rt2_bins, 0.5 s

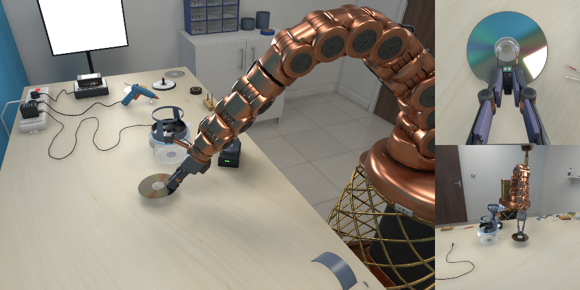R 723 -229 67, 53 -28 -80, -46 -89 0, 13. Camera 870 489 674, -31 -77 -55, -93 37 1

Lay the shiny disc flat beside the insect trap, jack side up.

0 174 47 128 128 127 92 255
